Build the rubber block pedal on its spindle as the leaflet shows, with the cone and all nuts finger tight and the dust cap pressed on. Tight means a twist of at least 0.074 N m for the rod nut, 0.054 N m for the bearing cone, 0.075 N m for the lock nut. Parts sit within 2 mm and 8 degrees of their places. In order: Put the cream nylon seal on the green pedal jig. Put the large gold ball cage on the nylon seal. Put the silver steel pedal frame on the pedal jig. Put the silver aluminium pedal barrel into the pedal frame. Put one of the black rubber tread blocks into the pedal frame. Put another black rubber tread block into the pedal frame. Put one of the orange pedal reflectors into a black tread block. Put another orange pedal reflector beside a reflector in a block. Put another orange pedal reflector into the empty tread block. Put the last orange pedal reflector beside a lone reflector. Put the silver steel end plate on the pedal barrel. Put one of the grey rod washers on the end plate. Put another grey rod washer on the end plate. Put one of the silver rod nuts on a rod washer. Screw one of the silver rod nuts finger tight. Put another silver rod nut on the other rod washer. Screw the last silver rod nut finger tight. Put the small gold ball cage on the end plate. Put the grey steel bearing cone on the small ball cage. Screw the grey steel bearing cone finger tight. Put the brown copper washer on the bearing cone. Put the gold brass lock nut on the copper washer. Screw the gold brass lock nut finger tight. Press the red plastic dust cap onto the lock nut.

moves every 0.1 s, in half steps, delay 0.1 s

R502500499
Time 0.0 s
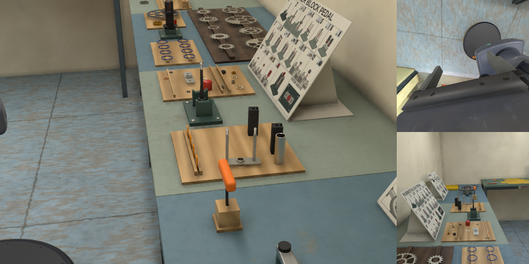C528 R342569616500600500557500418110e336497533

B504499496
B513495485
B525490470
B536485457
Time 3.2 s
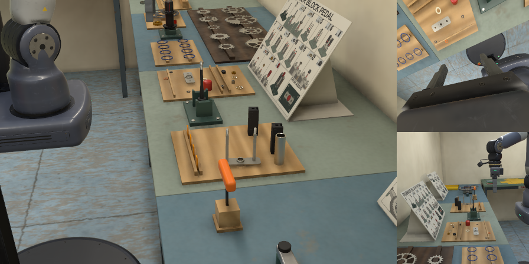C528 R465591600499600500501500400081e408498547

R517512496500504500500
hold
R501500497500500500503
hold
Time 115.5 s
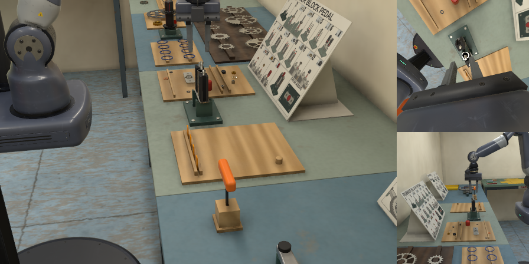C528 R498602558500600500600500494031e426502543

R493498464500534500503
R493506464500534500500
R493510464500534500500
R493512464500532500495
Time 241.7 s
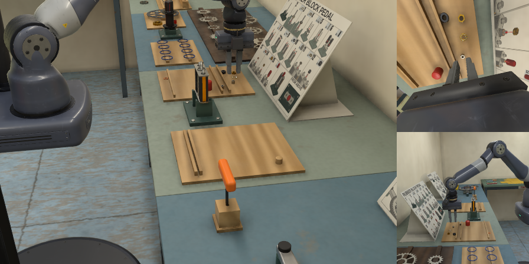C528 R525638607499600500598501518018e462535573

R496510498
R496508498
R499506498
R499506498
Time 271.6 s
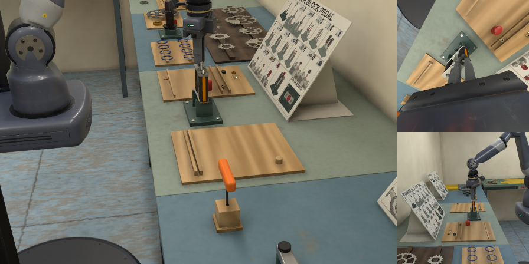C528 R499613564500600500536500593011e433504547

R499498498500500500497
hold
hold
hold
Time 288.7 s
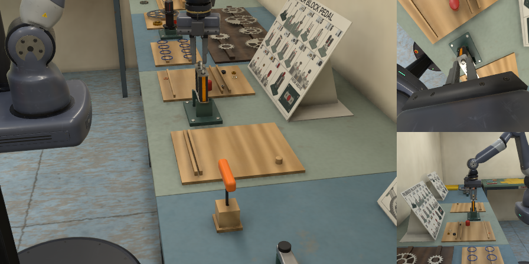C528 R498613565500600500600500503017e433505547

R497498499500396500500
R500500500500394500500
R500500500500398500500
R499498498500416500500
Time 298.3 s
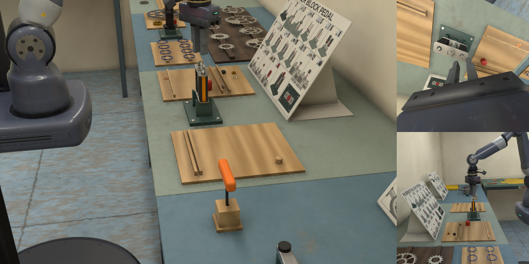C528 R499607566501600500428501569018e430503546

R506496513501466497500
R506498513499468496500
R506498513499466496500
R506498513501466497500
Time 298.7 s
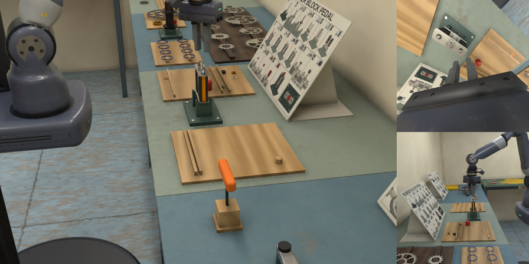C528 R501606569504600500413503549018e430503547

R507500514499468498500
R507502514498466497500
R506500513499466496500
R505496511499468496500
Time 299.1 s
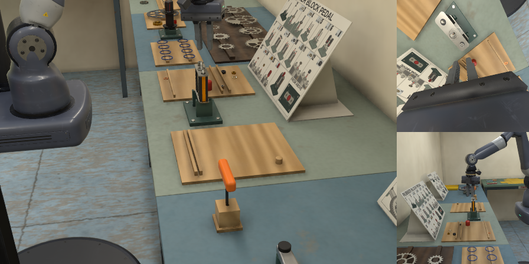C528 R503606573506600501403505524018e431504549

R506496513498466497500
R504498514498466497500
R503498512498466497500
R505500511498466497500
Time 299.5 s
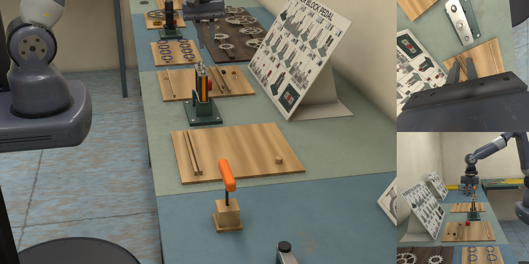C528 R504606576508600501400508498018e431504550

R506500513499468496500
R506498513499468496500
R504498514498466497500
R506500516496466498500
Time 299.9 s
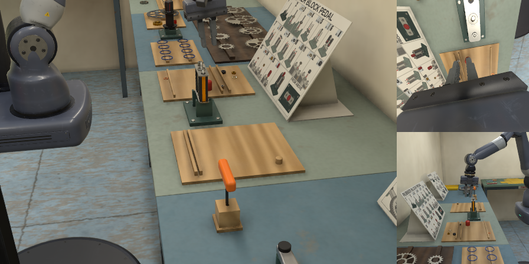C528 R506606579511599502404511473018e431504551

R506500516497468495500
R506500513497468495500
R505498511498466497500
R503498512496466498500
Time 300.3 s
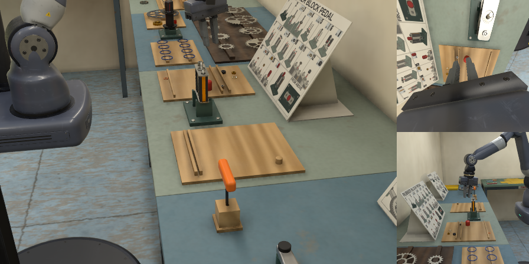C528 R507606582513599502413512452018e432505552

R503500512495468496500
R504500514497468495500
R506500513497468495500
R506504513496468493500
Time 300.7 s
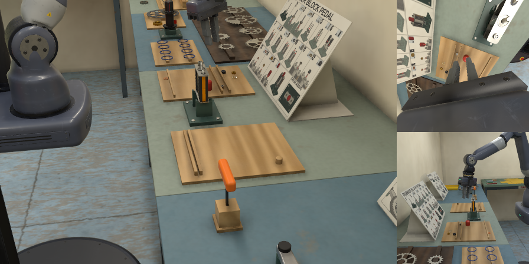C528 R508606585515599502431512429018e433506553

R507508514496468493500
R506510516496466493500
R509512513496468491500
R509516511495468489500
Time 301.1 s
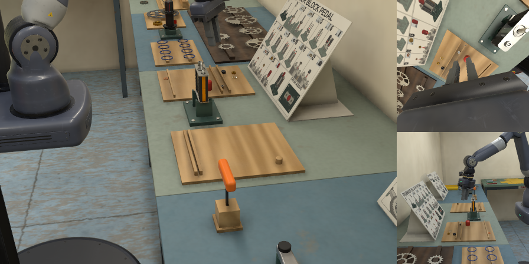C528 R510608589520598503452512413018e434506555

R509524511496470486500
R508530512496470483504
R509530511493472483500
R511530512493472483500
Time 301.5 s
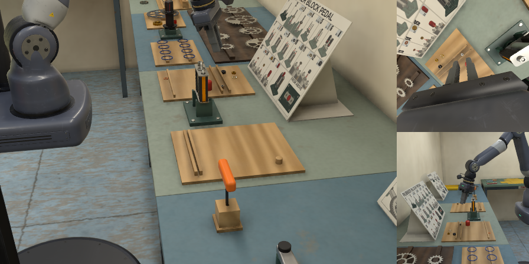C528 R512614592529596505474513404022e435507557

R512530514493472483497
R511528512492472484500
R509526513492474484500
R509526513492474484500
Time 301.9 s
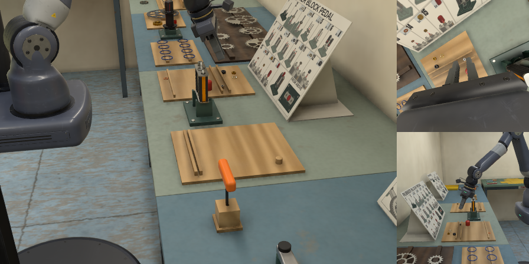C528 R515620595538592506494509401019e437509560

R509528511492478484500
R507530507494482487500
R505536504494488492504
R503542501497492495500
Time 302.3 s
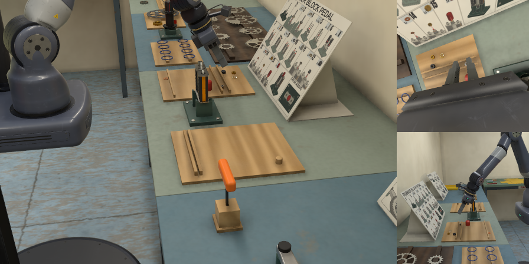C528 R517628597548587508513502401019e440512563

R503542501
R502536499499500498497
R501526497
R498518497
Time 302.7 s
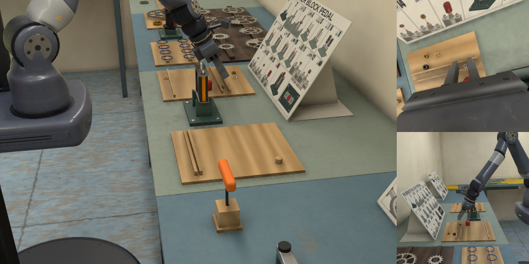C528 R518636598549587508515500401020e446517567

R499510498
R501506497
R499506498
R499506498
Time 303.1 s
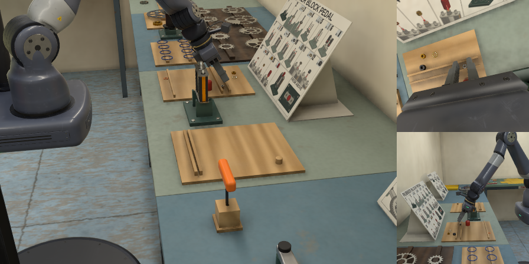C528 R518639598549587508515500401020e447519568

R497506499
R499506498
R499504498
R501502497
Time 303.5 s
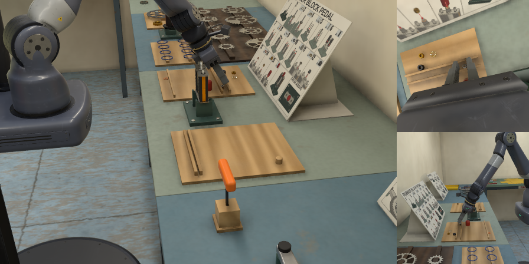C528 R518641598549587508515500401020e448520569

hold
hold
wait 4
R496502498
R496504498
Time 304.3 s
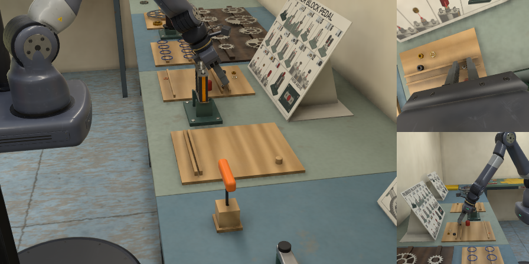C528 R518641598549587508515500401020e449520569

R497506499
R500506500
R500506500
R499506498
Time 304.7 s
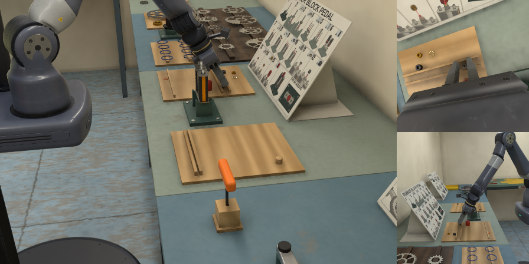C528 R518642598549587508515500401020e449521569

R498506497
R498504497
R499502498
hold
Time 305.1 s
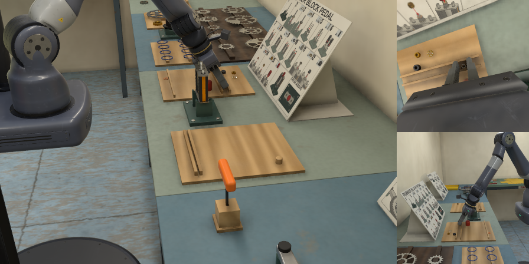C528 R518644598549587508515500401020e450522570

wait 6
R499500498
R499500498500500500497
hold
hold
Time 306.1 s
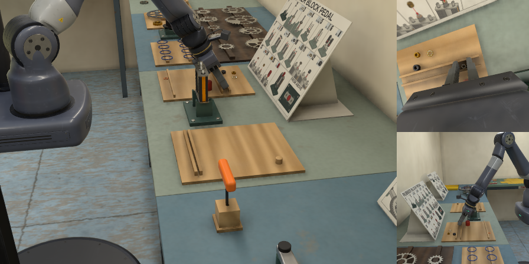C528 R518644598549587508515500401020e450522570

R499500498500500500497
hold
R499500498502500499497
hold
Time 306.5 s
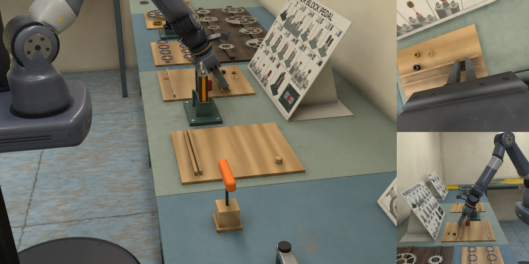C528 R518644598549587508515500401011e450522570

R499498498500500500497
hold
hold
hold
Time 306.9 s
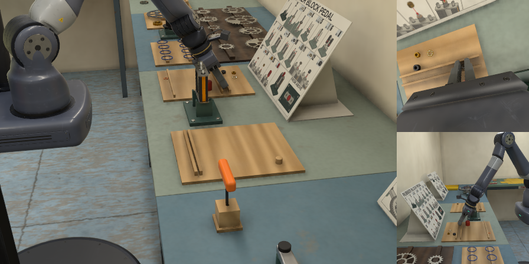C528 R518644598549587508515500401010e450522570

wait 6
R499494498
R499490498
R499488498
R499488498
R499486498
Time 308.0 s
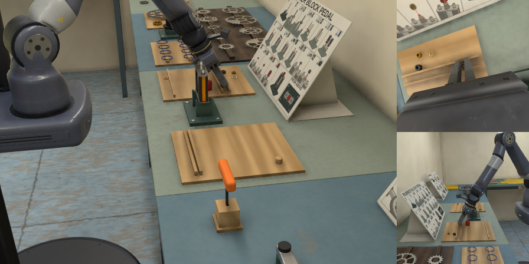C528 R518643598550587508515500401010e449521569

R499484498
R501480497
R499474498
R498466497
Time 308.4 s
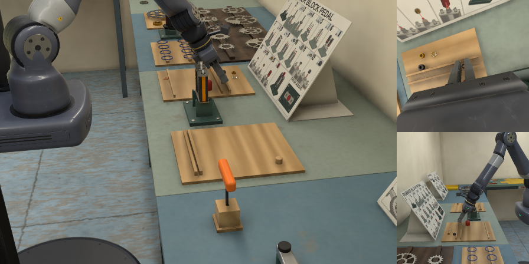C528 R518640598549587508515500401010e448519568

R497452492
R498438487
R497430473
R495426460
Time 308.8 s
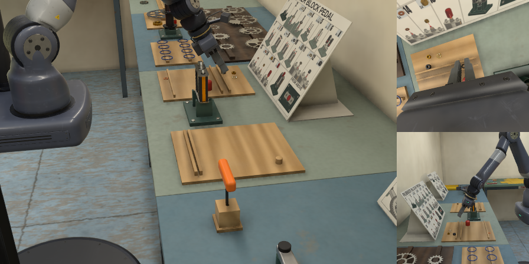C528 R518630597550587508515500401010e442514564

R489426452
R486430447
R484434448
R487440448
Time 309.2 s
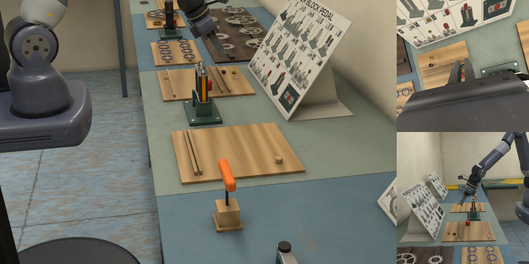C528 R516614587550586508515501401010e431505554

R491458443
R491476436
R491488433
R492494431
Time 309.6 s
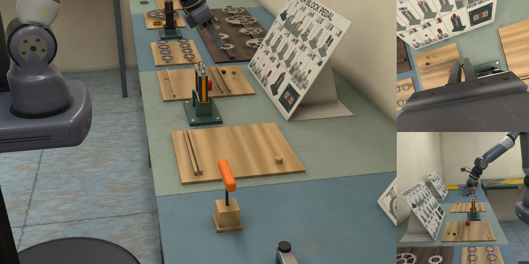C528 R513605576549587508515501401010e422501547

R492496431
R489498433
R489498440
R490502449
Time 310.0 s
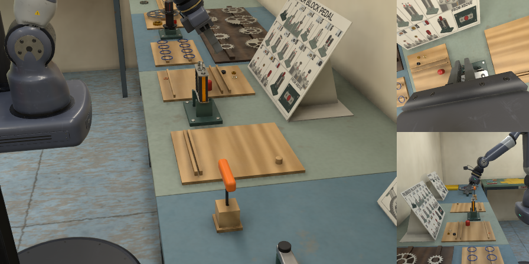C528 R512603562549587508515501401010e418499541

R485506464
R479508476
R476508485
R474508491
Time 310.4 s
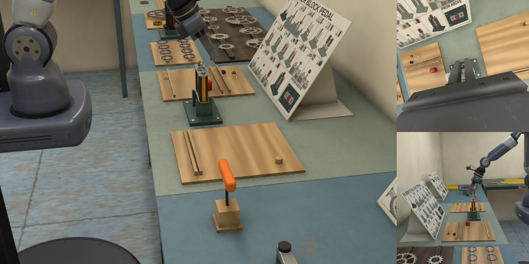C528 R508604552550586508515501401010e415498539

R481508493
R487508495
R492508498
R496506501
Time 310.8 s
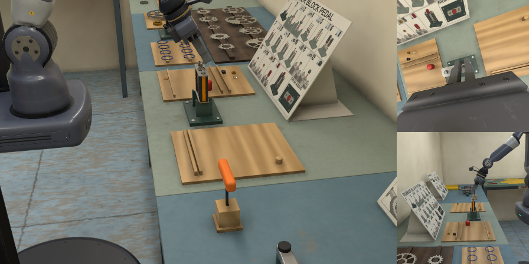C528 R504606550550586508515500401010e413498539

R499508498
R501508497
R499508498
R500508500
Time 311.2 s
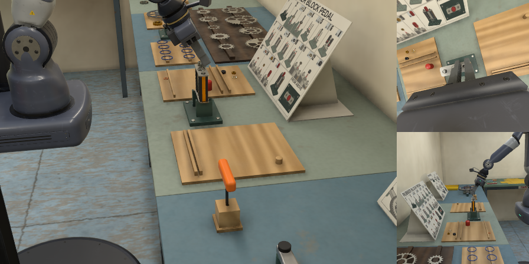C528 R503608550549587508515500401010e414498539

R500506500
R499504498
hold
hold
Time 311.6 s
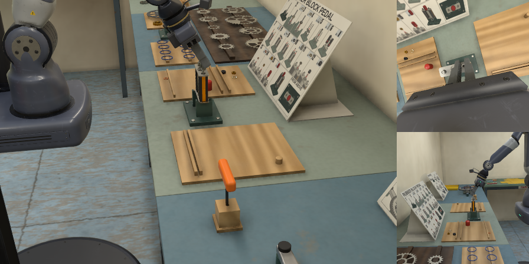C528 R503610550550586508515500401010e416498539

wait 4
R496500498
hold
hold
hold
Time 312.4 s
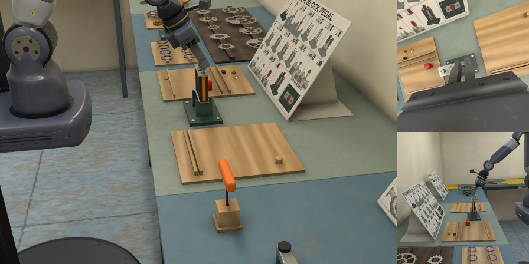C528 R503610550550587508515500401010e415498539

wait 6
R499502498
R499504498
R500504500
hold
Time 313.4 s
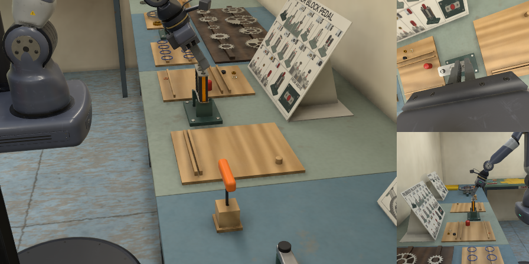C528 R503610550549587508515500401010e416498539

R500500500
R500500500
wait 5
R499502498
hold
R497502499
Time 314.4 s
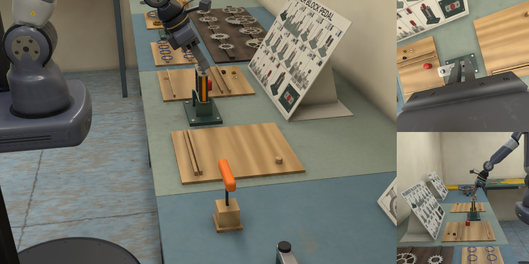C528 R503611550550587508515500401010e416499539

R498502501
hold
hold
hold
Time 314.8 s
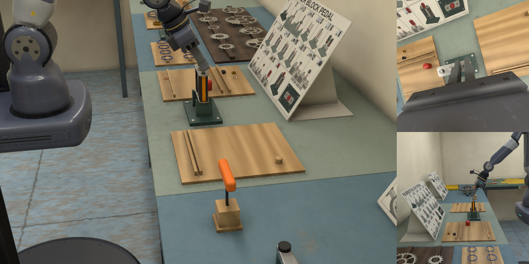C528 R503611550550587508515500401010e417499539

hold
hold
R500500500500500500508
hold
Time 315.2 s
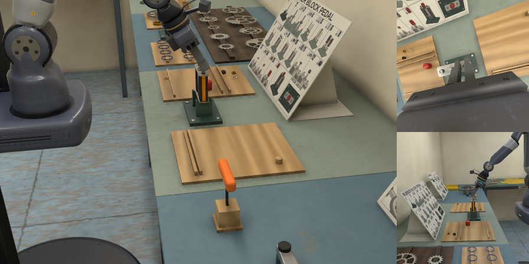C528 R503611550550587508515500401010e417499539

hold
hold
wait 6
R499500498499500503500
R499500498499500506500
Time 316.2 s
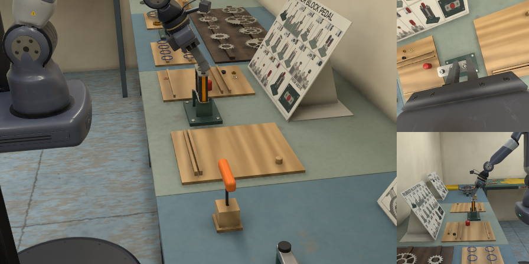C528 R503612550550587508515500401018e417499539

R499500498498500508500
R497502499499500513500
R496502498498500518500
R495504496497500521500
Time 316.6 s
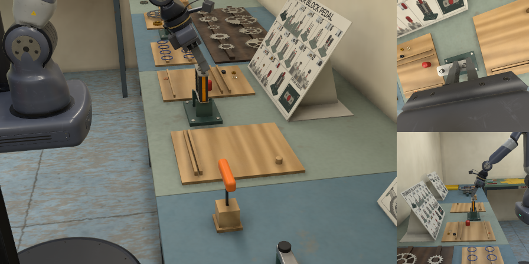C528 R503612550545589507515500401018e418499539

R498502497497500524500
R496502498495500525500
R494502499495500525500
R494502499495500525500
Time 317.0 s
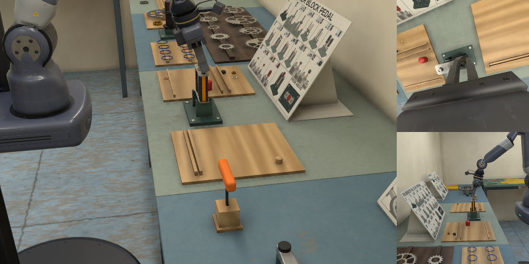C528 R502613549527596504515500401018e423500540

R496502498495500525500
R497500499497500524500
R497500499499500520500
R497500499498500516500
